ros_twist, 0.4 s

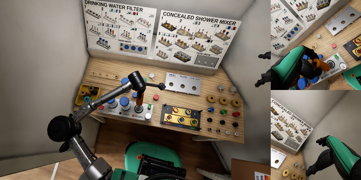R 585 -208 466, 21 0 -98, 98 0 21, 96, tips 15 -12 123, 21 106 124, 4 106 125, -13 107 122, -28 104 102. L 446 235 241, -38 -2 -92, -92 -6 38, 30, tips 15 -23 124, 24 -67 125, 6 -68 126, -10 -43 56, -22 -42 51. Base. Camera 204 191 1023, 30 9 -95, 25 -97 -1

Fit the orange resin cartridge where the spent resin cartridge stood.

right_twist: {linear: {x: 0.000, y: 0.000, z: 0.000}, angular: {x: 0.00, y: 0.00, z: 0.00}}
right_gripper: {position: 0.096}
right_thumb: {thumb_x: 0.000, thumb_y: 0.000, thumb_z: 0.000}
right_index: {index_x: 0.000, index_y: 0.000, index_z: 0.000}
right_middle: {middle_x: 0.000, middle_y: 0.000, middle_z: 0.000}
right_ring: {ring_x: 0.000, ring_y: 0.000, ring_z: 0.000}
right_little: {little_x: 0.000, little_y: 0.000, little_z: 0.000}
left_twist: {linear: {x: -0.001, y: -0.004, z: -0.023}, angular: {x: -0.01, y: 0.02, z: -0.02}}
left_gripper: {position: 0.015}
left_thumb: {thumb_x: 0.000, thumb_y: 0.000, thumb_z: 0.000}
left_index: {index_x: 0.000, index_y: 0.000, index_z: 0.000}
left_middle: {middle_x: 0.000, middle_y: 0.000, middle_z: 0.000}
left_ring: {ring_x: 0.000, ring_y: 0.000, ring_z: 0.000}
left_little: {little_x: 0.000, little_y: 0.000, little_z: 0.000}
cmd_vel: {linear: {x: 0.000, y: 0.000}, angular: {z: 0.000}}
